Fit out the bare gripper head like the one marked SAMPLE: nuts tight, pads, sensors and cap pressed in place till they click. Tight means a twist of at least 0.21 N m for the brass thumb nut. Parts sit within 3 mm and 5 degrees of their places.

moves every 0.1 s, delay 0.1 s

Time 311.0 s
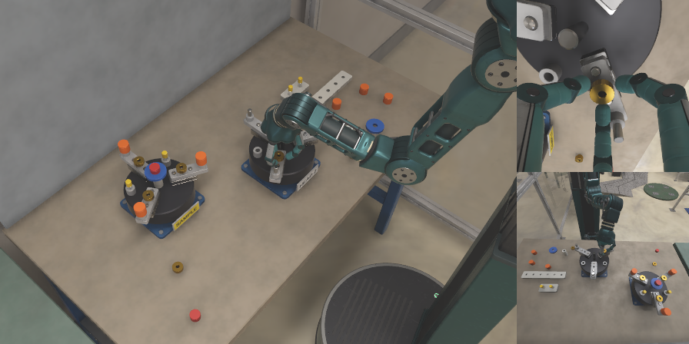C553 R517770469500600500550500413032t500476652i521512653m479512653e586731434

hold
Ri499499500m501499500
Rt500505500i495497500m505497500
hold
Rt500505500i495497500m505497500
Rt500499500i495497500m501499500
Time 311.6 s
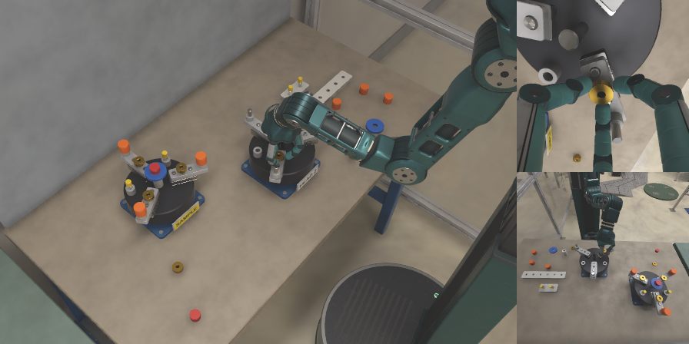C553 R517770469500600500550500414026t500478653i518510653m481511653e586731434

R500500500500509500500t500504498i496498498m505497497
R500500500500522500500t500509496i490494495m511493494
R499500500500530500500t500512495i489493493m514492492
R499500500500533500500m514492493
R499500500500534500500t500510496
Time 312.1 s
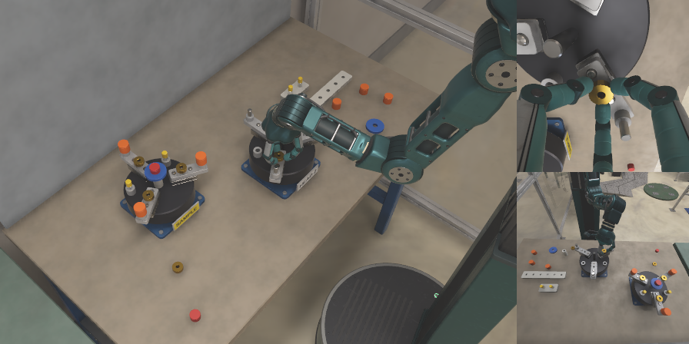C553 R517770469500600500526500404023t500479652i515509653m482510653e583730435

R500499500500534500500t500511495i488493493m515491492
R500499500500533500500t500512495i486492493m516490492
R499499501500533499500t500511496i488493494m515491493
R500499501500525499500t500510497i490494495m513492494
R500499501500512500500t500511495i488493493m514491492
